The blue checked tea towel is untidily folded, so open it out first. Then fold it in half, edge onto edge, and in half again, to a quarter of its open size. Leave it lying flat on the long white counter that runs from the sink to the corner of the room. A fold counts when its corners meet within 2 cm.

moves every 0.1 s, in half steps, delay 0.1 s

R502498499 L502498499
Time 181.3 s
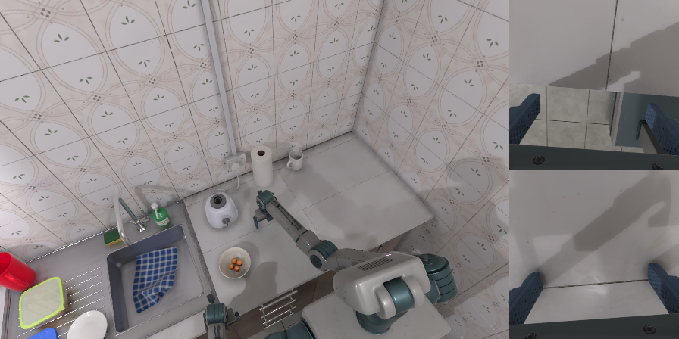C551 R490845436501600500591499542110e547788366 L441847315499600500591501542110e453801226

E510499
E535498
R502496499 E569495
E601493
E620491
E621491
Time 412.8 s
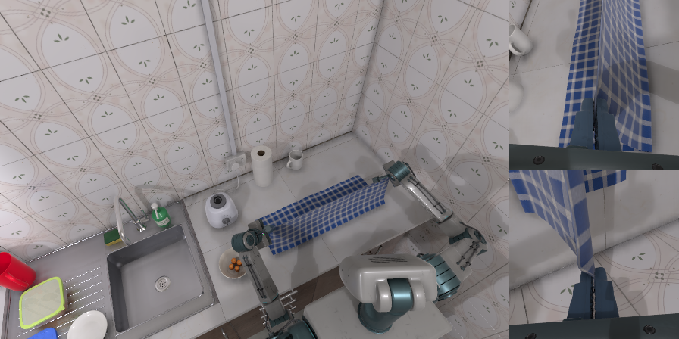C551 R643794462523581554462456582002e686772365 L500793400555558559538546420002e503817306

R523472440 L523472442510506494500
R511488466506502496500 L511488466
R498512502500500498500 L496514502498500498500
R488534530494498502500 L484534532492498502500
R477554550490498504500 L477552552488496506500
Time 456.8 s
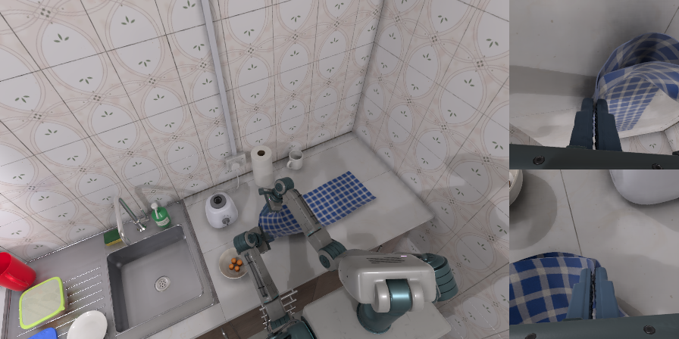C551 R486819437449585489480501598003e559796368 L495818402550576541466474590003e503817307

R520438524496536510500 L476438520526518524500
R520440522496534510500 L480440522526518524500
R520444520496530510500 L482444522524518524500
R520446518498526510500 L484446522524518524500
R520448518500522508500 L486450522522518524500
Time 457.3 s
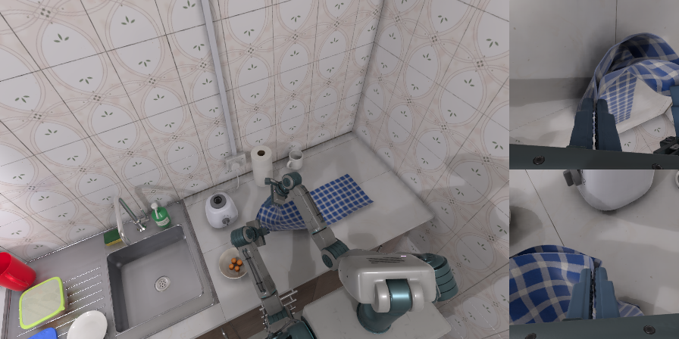C551 R490808441442581499503503600003e561797369 L490807406543576548482455588003e501814313

R518450518502522508500 L488452524524518524500
R516452518502520508500 L488454522522518524500
R514454518502520508500 L486456522522518526500
R514456516502520508500 L486456522522520526500
R514458516500520508500 L486460522522520526500
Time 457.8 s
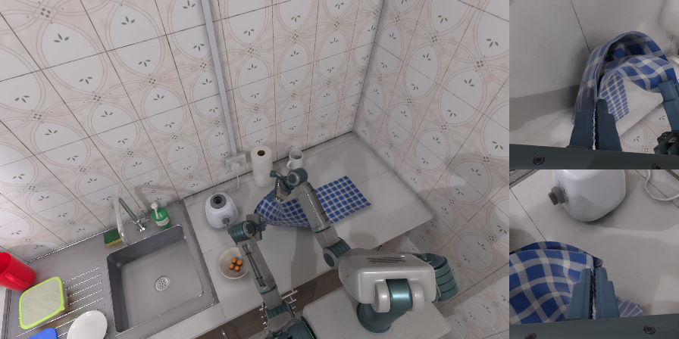C551 R493799445438578508517503599003e563797370 L488799411537575554501441581003e500812318

R514460514500522508500 L486460522524520526500
R514460514500522508500 L486458522524518524500
R514458514502520508500 L486458522524518524500
R516458514502520508500 L488458522522518524500
R516456514502520508500 L490458522522518526500
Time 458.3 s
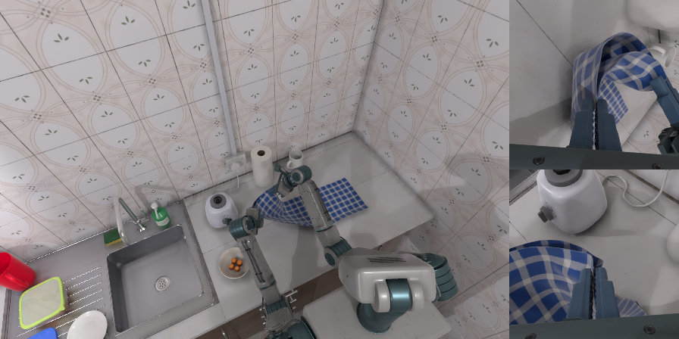C551 R495791449436575517530504595003e564798370 L485791416532572561521431570003e499810322

R516456512502520508500 L490456524522518526500
R514454512502520508500 L490456524522518526500
R512452512502520508500 L488452524522520526500
R512448514502520508500 L488448526522520526500
R512446514502520508500 L486446526522518526500
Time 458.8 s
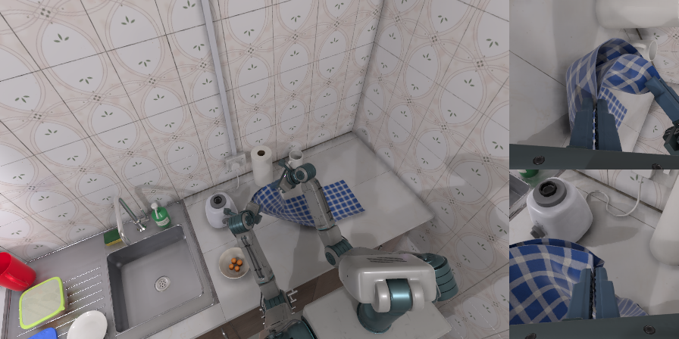C551 R498783452435571526542505591003e564797371 L482783421528568568542428555003e497807326

R512444514502518510500 L486442528522518526500
R514440514502516512500 L488440528522516528500
R516436514504514514500 L488434528520516528500
R518432514506514514500 L490432530520516530500
R518430512506514514500 L490428530520514530500
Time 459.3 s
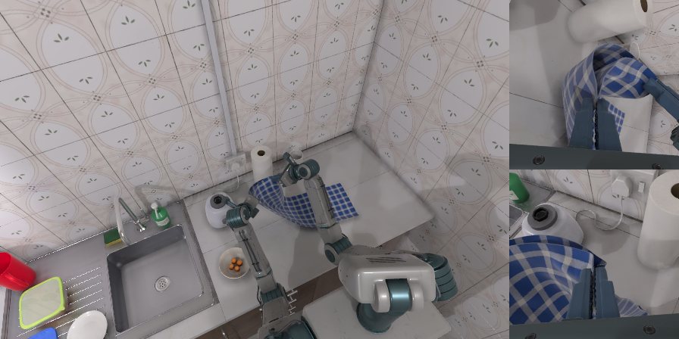C551 R500771455433565536552507585003e565795374 L479771428524562574562431538003e495803332

R516426512506514514500 L492426532520514530500
R516422512504512514500 L495422534520514530500
R516418512506512514500 L497422536520516528500
R518416510506512514500 L497418540520516530500
R516416510506512514500 L499416540520516530500
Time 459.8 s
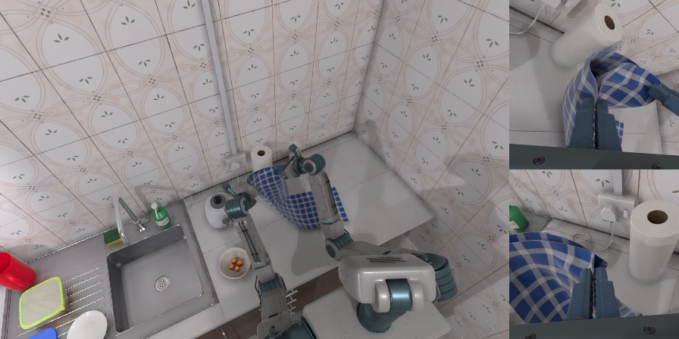C551 R503758458431558543558509581003e566792379 L478759434521557579576440524003e493795341

R514414510506512516500 L499414540520514530500
R512412512504512516500 L501412536520514530500
R512410512504514516500 L501410534520514530500
R512408512506514514500 L500410530520516530500
R510408510506514514500 L498410528520516528500
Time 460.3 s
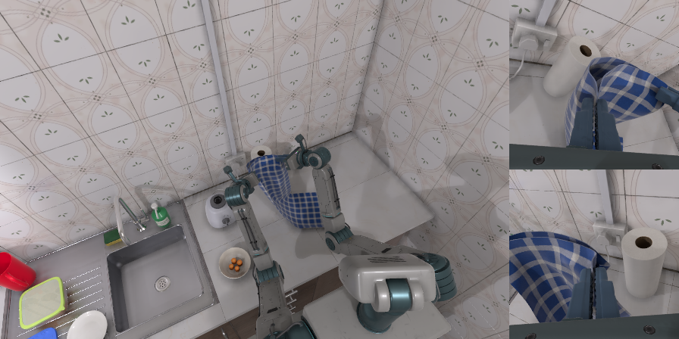C551 R506740461430549551564513575003e565787384 L477741443518550585590456507003e491786349

R510408508506512514500 L496410528520514528500
R508408508506510512500 L496408526516510522500
R506408508506506508500 L496406522512504516500
R508404510506504506500 L498402520510500512500
R508408510506502504500 L498404516508500508500
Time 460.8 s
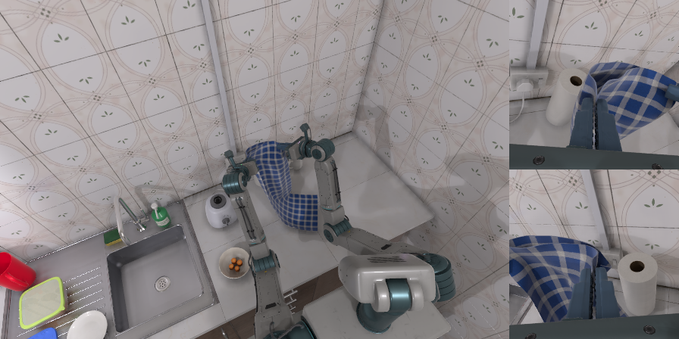C551 R507723463430542557568515572003e563778391 L476723448517544588595469498003e488775357

R506430506504502504500 L498428510506500506500
R504456502 L498456504
R502480498
hold
hold
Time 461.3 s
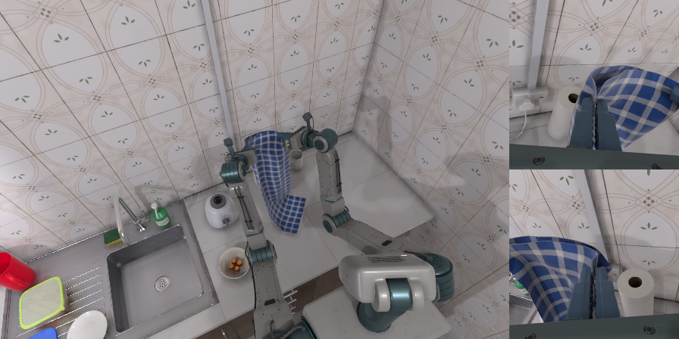C551 R508714464429540559568515572003e563773395 L476715450515542589596471497003e486769360

hold
hold
L502496496
hold
R500496496
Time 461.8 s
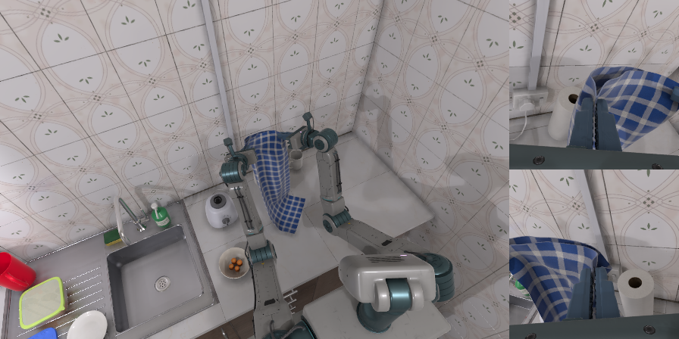C551 R508714464429540559568515572003e563773395 L476715450515542589596471497003e486769360

L502496496
hold
R500498496
L500496496
R500498496
hold
R500496496 L500496496
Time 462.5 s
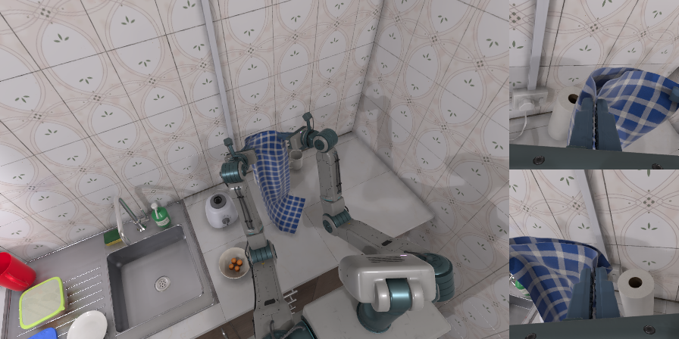C551 R508714464429540559568515572003e563773395 L476714450515542589596471497003e486769360

R500474500502500500500 L500476500502500502500
R502444506504502502500 L502448506504498504500
R502414510506502504500 L502420512504498506500
R504400512506502504500 L502406516506498506500
R502396512506502504500 L500400516506498508500
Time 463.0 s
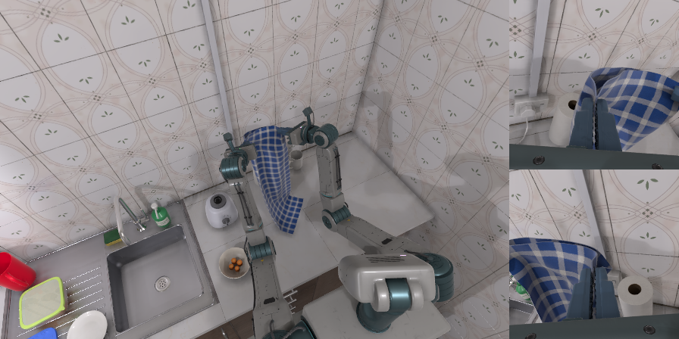C551 R508705466429538560568514572003e562766398 L476705452514541590596474497003e485762363

R502398512506502504500 L498398516506498508500
R496398516506504504500 L494396520506498508500
R494400520508504504500 L490398524506496506500
R490400526508502504500 L486402530506496506500
R488400530508502504500 L484404532506494504500
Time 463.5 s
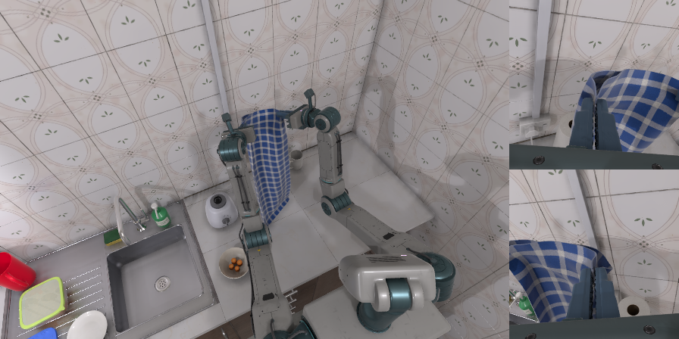C551 R507684470430533563569513571003e561751405 L475685457510538592598479498003e482746368

R486412530 L484416530504494504500
R488426526506502502500 L488428524
R492450518 L492450516
L496470506502498502500
hold
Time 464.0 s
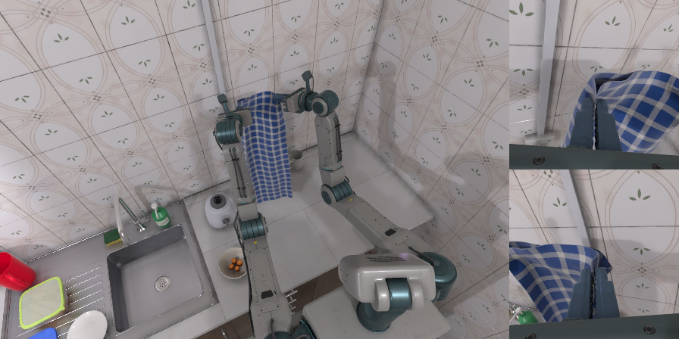C551 R505673475430531564570511571003e560739408 L472674462507537592598480500003e480733370

hold
hold
hold
hold
E506493
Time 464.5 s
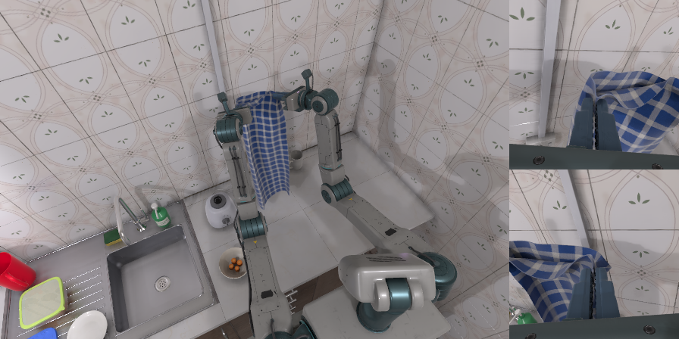C551 R505673475430531564570511571003e560738408 L472674462507537593598481501003e480733370

E526471
E552443
E572421
E573419
R501496496 E554440
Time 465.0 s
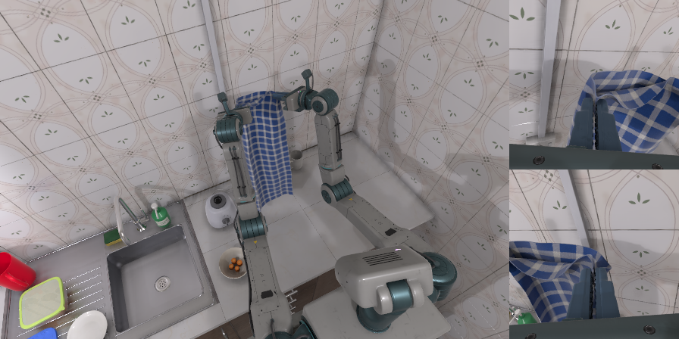C551 R505673475430531564570511571003e560739408 L472674462507537593598481501003e480733370

hold
hold
hold
hold
hold
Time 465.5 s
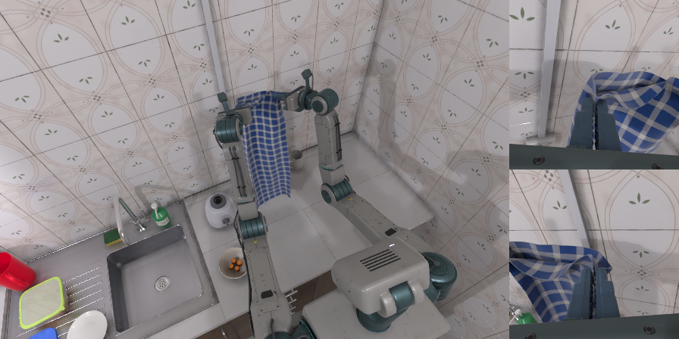C551 R505673475430531564570511571003e560738408 L472674462507537593598481501003e480733370

hold
hold
hold
hold
hold
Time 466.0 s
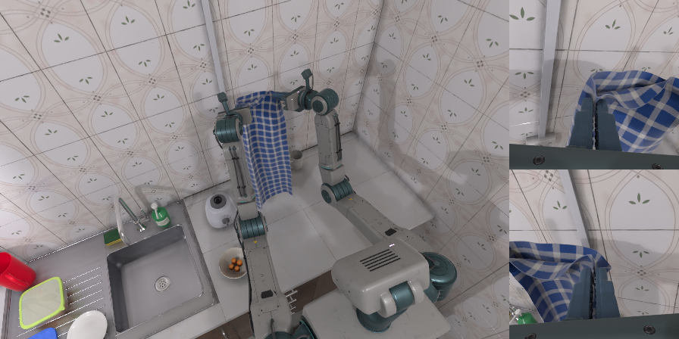C551 R505673475430531564570511571003e560738408 L472674462507537593598481501003e480733370

hold
hold
hold
hold
hold
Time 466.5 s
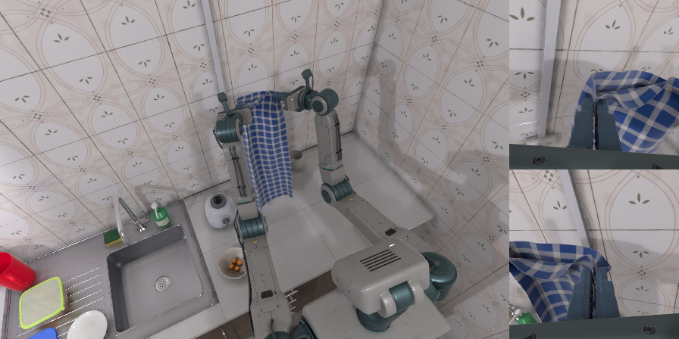C551 R505673475430531564570511571003e560738408 L472674462507537593598481501003e480733370

hold
hold
hold
hold
hold
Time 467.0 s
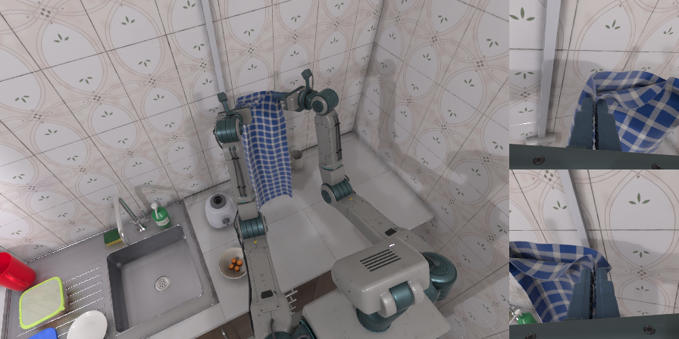C551 R505673475430531564570511571003e560738408 L472674462507537593598481501003e480733370

hold
hold
hold
hold
hold
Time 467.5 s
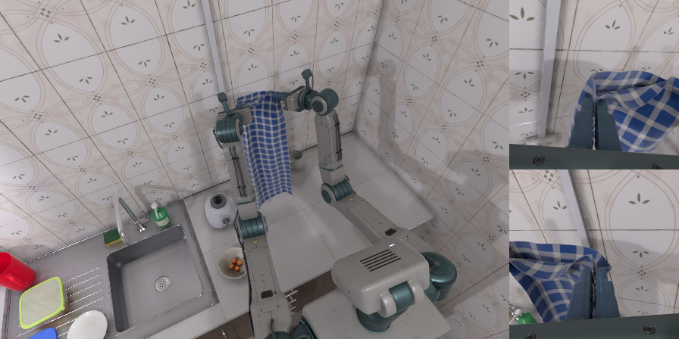C551 R505673475430531564570511571003e560738408 L472674462507537593598481501003e480733370

hold
hold
hold
hold
hold
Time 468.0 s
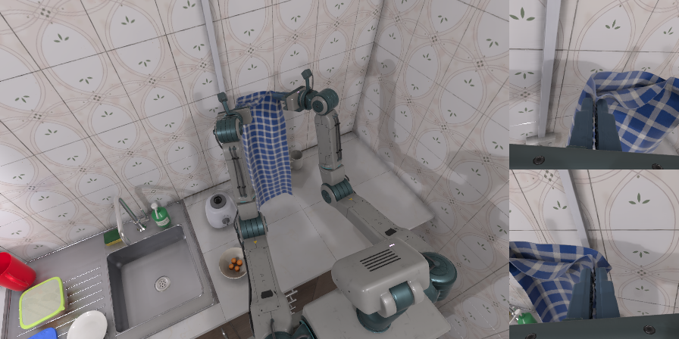C551 R505673475430531564570511571003e560738408 L472674462507537593598481501003e480733370

hold
hold
hold
hold
hold
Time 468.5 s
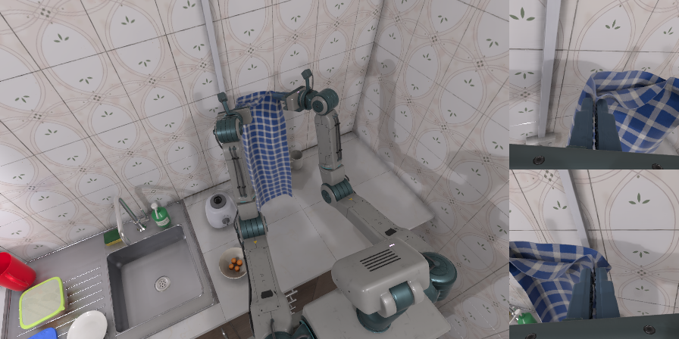C551 R505673475430531564570511571003e560738408 L472674462507537593598481501003e480733370

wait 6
R497498514 L491496514
R493498532 L479496529500498500500
R493504546500502500500 L471502541501494503500
R492512548500504500500 L471510541501492504500
R498532529498504499500 L481532523
R504550501496502499500 L496550501497498501500
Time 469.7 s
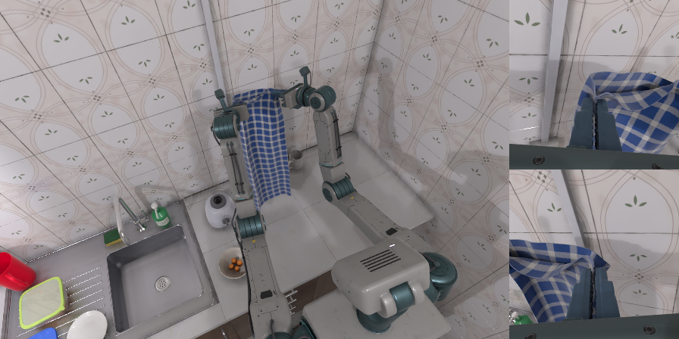C551 R504674482430531565570511570003e562737409 L468675468504537593598482503003e479731370

R512562477496498499500 L508562477497502497500
R516566461496496499500 L515564463498506495500
R519562452496496499500 L521562452498508495500
R521558446494494500500 L523558446496508494500
R523554440 L525554439496510492500
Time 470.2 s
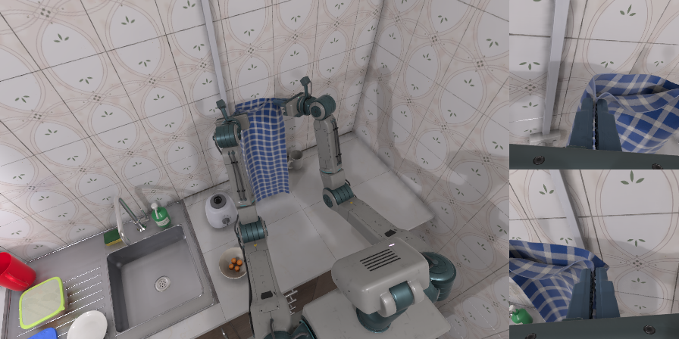C551 R506686478430533563570512571003e563750406 L470686464506538592598480502003e480744368

R523552438494494500500 L527552435494510492500
R524552436494494500500 L529552434494510492500
R523552438494494500500 L527552435494510492500
R523554440494494500500 L527554440494510492500
R522556442494494500500 L526554443494512492500
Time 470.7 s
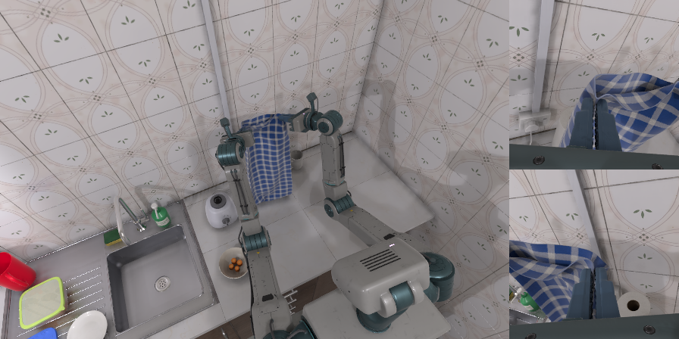C551 R511698466427535559567516573003e565762402 L476698451515541590597474496003e483756365

R522556442496494501500 L528556444494512492500
R522556442496494501500 L528556444496512492500
R522556442496492501500 L526556443497512490500
R523556445494492500500 L526554443497510490500
R523556445494492500500 L524554443495510490500
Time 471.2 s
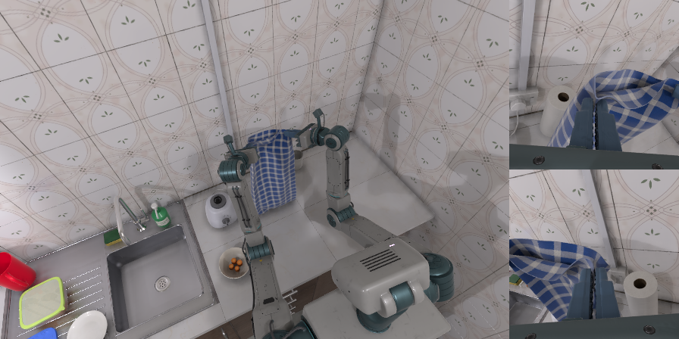C551 R516709455425537554563518575003e569774398 L481710441524542588594468489003e485768360

R523556445494494500500 L526556443494510492500
R522556444494494500500 L525556445494512492500
R520556443493494502500 L525558445494512492500
R520554443493492502500 L525556445495512490500
R522556442494492500500 L526556443495512490500
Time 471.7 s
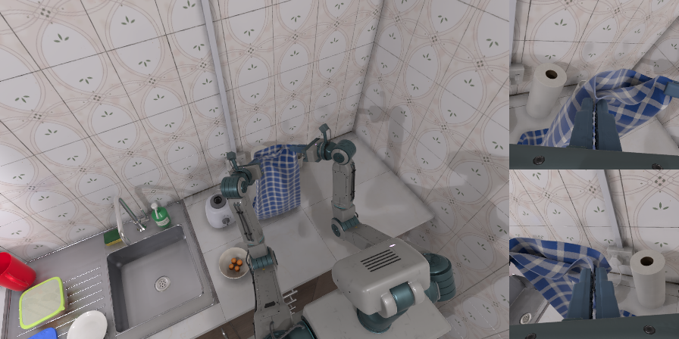C551 R520719446423539550561522577003e574785392 L485720432532543585592463485003e487779354

R524556443494492500500 L526556443493510489500
R526558443494494500500 L527558441493510489500
R524558443491494501500 L525558441489510488500
R522558442491494501500 L525560441488508485500
R522558442489492501500 L523556440488508485500
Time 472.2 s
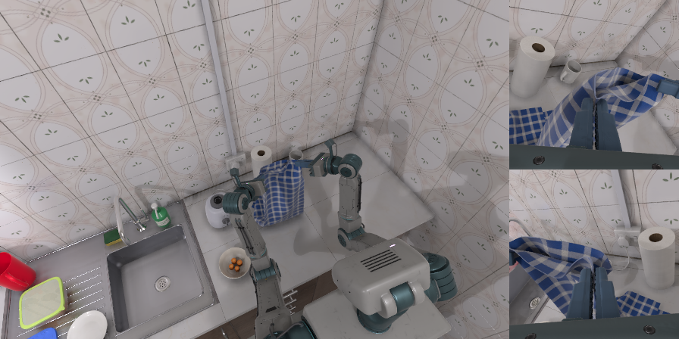C551 R525732435420541544557526578003e582795385 L491733420541544580587454481003e490790346

R522556442489492501500 L523556440488508485500
R523554440489492501500 L522556442487508487500
R523554440489492501500 L524556443486508487500
R525554441489492501500 L526556443486508485500
R524554443489492501500 L526556443486508485500
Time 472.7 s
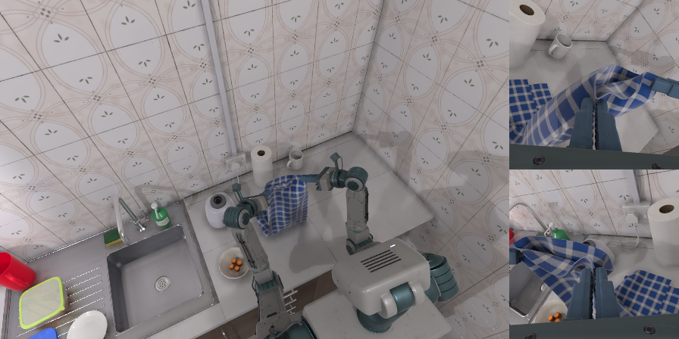C551 R529743424418543538553531579003e591804377 L496744410549546574581445481003e492799337

R522556442491494501500 L526556443486508485500
R522558442491494501500 L525556441486508485500
R520560441489494501500 L524558443488508485500
R520558441489492501500 L522558442488508485500
R520556441489492501500 L524558443487508487500
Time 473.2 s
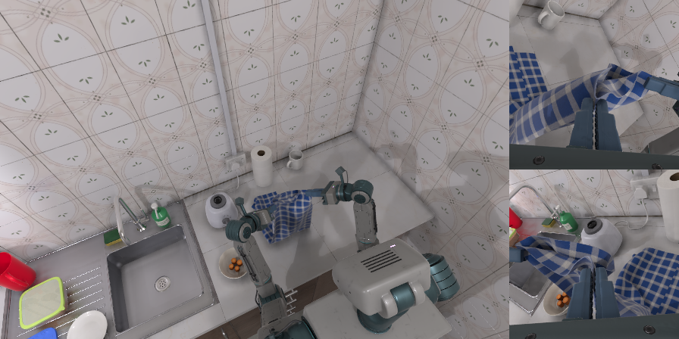C551 R534755413416545531549537579003e603812366 L501755399557547567574435482003e494808325

R522554444491492501500 L524556443486508487500
R519546452492494499500 L521548450487508487500
R516538461494494500500 L516538459491506490500
R508524475 L509522474
L503510484497502497500
